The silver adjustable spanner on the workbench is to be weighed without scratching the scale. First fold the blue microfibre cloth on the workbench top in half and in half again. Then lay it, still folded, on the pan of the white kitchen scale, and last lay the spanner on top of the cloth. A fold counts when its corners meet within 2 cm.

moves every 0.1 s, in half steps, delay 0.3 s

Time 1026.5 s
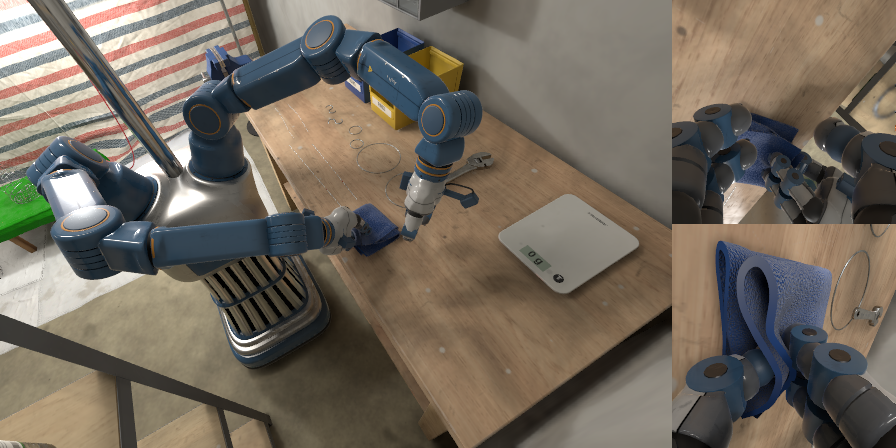C553 R491648355552570549551429548000t500489615i516508620m483507619e386595323 L520631346479596481467475409041t500532615i515469617m485469617e486576419

L491504529511466501500t500503501
L488504527509466500500
L483506527509466500500
L479508527509466500500i500499500m500499500
L477508526510466498500
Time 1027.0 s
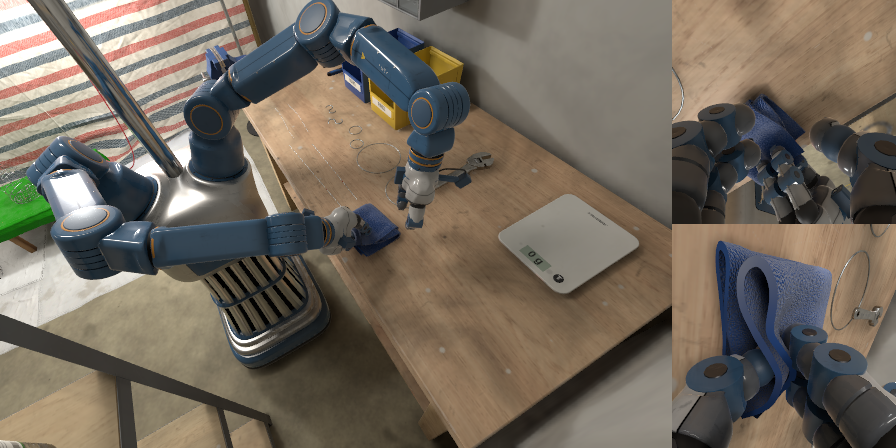C553 R491648355552570549551429548000t500489615i516508620m483507619e386595323 L519632354483597485499485401037t500531616i515471617m485471617e483569426

L475506525510464498500
L474506527509464500500
L476508528507466499500
L475510525507466499500
L474512524509466500500
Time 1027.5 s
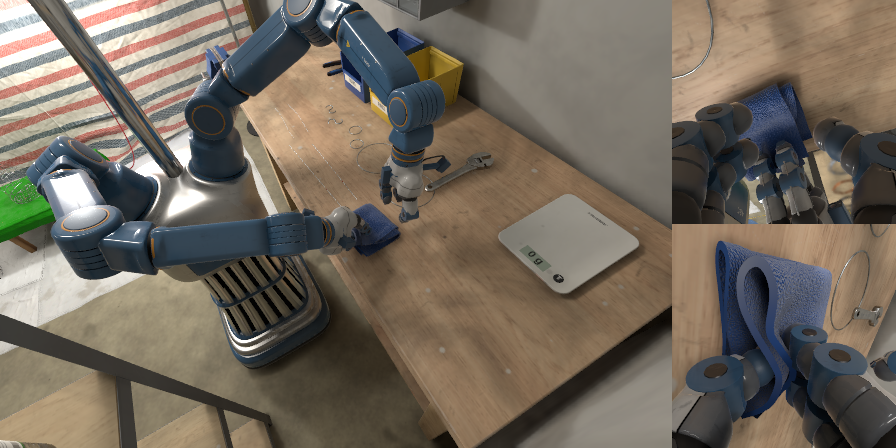C553 R491648355552570549551429548000t500489615i516508620m483507619e386595323 L513634361489599489532493405040t500532616i515469618m485470617e478560431

L471518516507470499500
L469524508505476498500
L470526500504486500500
L474526493
L479526489
